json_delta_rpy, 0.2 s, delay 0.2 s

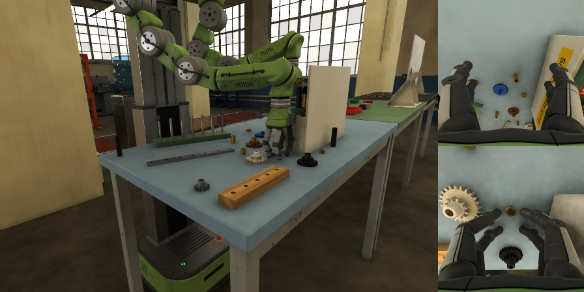R 572 -5 875, 0 0 -100, 0 100 0, 30, tips 19 -23 147, 18 23 146, -18 23 146, -18 -23 147. L 405 368 1013, 0 0 -100, 100 1 0, 126, tips 18 74 147, 18 -74 147, -18 -74 147, -18 74 147. Base. Camera 965 -683 1118, -68 68 -27, 72 70 -3

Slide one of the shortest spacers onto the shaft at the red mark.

{"right": {"grip": 0.15, "thumb": {"thumb_x": 0.0, "thumb_y": 2.4, "thumb_z": 0.0}, "index": {"index_x": 0.0, "index_y": -1.3, "index_z": 0.0}, "middle": {"middle_x": 0.0, "middle_y": -1.1, "middle_z": 0.0}, "ring": {"ring_x": 0.0, "ring_y": 1.6, "ring_z": 0.0}}}
